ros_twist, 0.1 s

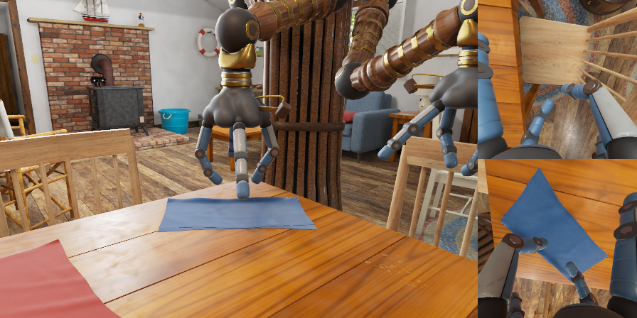R 784 -183 843, 0 0 -100, 20 -98 1, 59, tips 0 -40 179, 144 0 159, 0 39 179, -143 0 160. L 770 250 881, 0 0 -100, -99 -10 0, 30, tips 0 25 179, 146 0 157, 0 -25 179, -146 0 157. Camera 1446 -97 1051, -96 -12 -25, -12 99 0

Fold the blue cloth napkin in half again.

right_twist: {linear: {x: 0.006, y: 0.006, z: -0.132}, angular: {x: 0.04, y: 0.02, z: -0.24}}
right_gripper: {position: 0.074}
right_thumb: {thumb_x: 0.000, thumb_y: 0.000, thumb_z: 0.000}
right_index: {index_x: 0.000, index_y: 0.000, index_z: 0.000}
right_middle: {middle_x: 0.000, middle_y: 0.000, middle_z: 0.000}
right_ring: {ring_x: 0.000, ring_y: 0.000, ring_z: 0.000}
left_twist: {linear: {x: 0.000, y: 0.000, z: 0.000}, angular: {x: 0.00, y: 0.00, z: 0.00}}
left_gripper: {position: 0.031}
left_thumb: {thumb_x: 0.000, thumb_y: 0.000, thumb_z: 0.000}
left_index: {index_x: 0.000, index_y: 0.000, index_z: 0.000}
left_middle: {middle_x: 0.000, middle_y: 0.000, middle_z: 0.000}
left_ring: {ring_x: 0.000, ring_y: 0.000, ring_z: 0.000}
